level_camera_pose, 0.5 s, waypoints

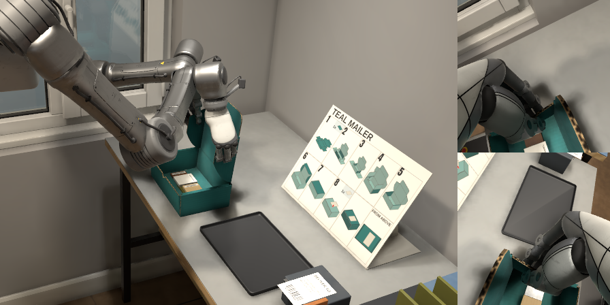R 58 857 1499, 3 91 42, 32 39 -87, 2, tips 17 41 134, 26 58 136, 7 59 135, -11 58 131. L -34 855 1686, 35 91 -24, 48 -39 -78, 2, tips 17 -41 134, 24 -59 135, 7 -60 135, -11 -57 132. Base. Camera 1775, 4 50 87, 100 -8 0
R515714625503591542532539413002t500500500i500500500m500500500r500500500 L492714672535591476548461422002t500500500i500500500m500500500r500500500 B500500500

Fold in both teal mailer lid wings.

R517714622485594531578530446000t501516495i498491497m499494498r500496499 L491714676515594469494469405000t501485495i499506498m500507497r500503499
